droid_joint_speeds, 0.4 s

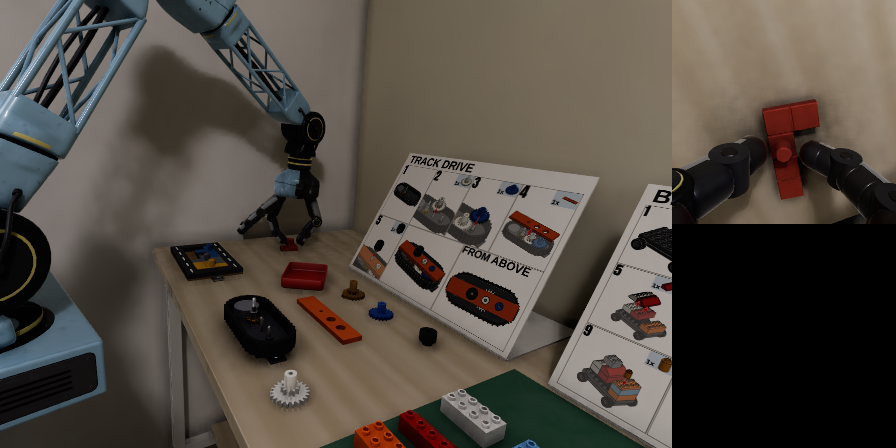R joints -16 26 -8 102 8 55 -136, 684 129 31, -5 4 -100, -77 63 7, 24, tips 0 -25 176, 30 125 157, 0 22 178, -30 125 157. Torso joints 290. Camera 45 -665 316, 69 68 -24, 71 -70 6

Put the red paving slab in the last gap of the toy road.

[0.00, 0.00, 0.00, -0.01, 0.00, 0.00, 0.00, 0.86, 0.000, 0.002, 0.000, 0.000, -0.001, 0.003, 0.000, -0.003, 0.000, 0.000, -0.002, 0.000, 0.000]
